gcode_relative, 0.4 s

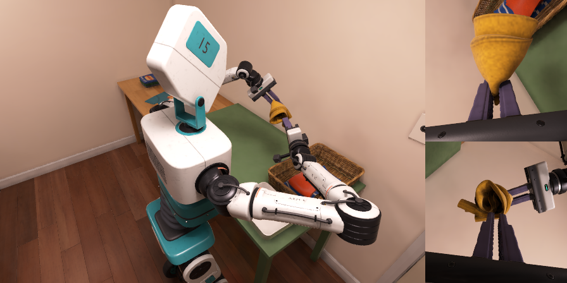R 507 -18 382, 51 86 0, -26 16 95, 8. L 594 105 373, 60 -37 -71, -60 37 -71, 10. Base. Camera -200 -594 944, 40 68 -61, 85 -52 -2

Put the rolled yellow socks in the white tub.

T1 G91 G1 X9.2 Y-33.5 Z-0.2 A0.9 B1.4 C-4.0 S21.3
T2 G91 G1 X-27.1 Y-11.7 Z-20.5 A2.2 B2.8 C-5.4 S5.4
